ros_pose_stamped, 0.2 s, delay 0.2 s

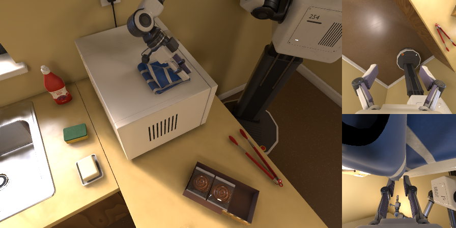R 510 -491 311, 6 73 -68, -100 2 -6, 22. L 564 247 400, 0 0 -100, 0 -100 0, 96. Camera 1034 -419 844, -54 -12 -84, -27 96 4
right_pose: {position: {x: 0.5104, y: -0.4906, z: 0.3109}, orientation: {x: -0.650, y: 0.648, z: 0.256, w: 0.304}}
right_gripper: {position: 0.0224}
left_pose: {position: {x: 0.5638, y: 0.2470, z: 0.4003}, orientation: {x: -1.000, y: 0.000, z: 0.001, w: 0.001}}
left_gripper: {position: 0.0960}

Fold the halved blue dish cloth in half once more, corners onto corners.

right_pose: {position: {x: 0.5096, y: -0.5024, z: 0.3348}, orientation: {x: -0.650, y: 0.648, z: 0.256, w: 0.304}}
right_gripper: {position: 0.0338}
left_pose: {position: {x: 0.5635, y: 0.2471, z: 0.4004}, orientation: {x: -1.000, y: 0.000, z: 0.001, w: 0.000}}
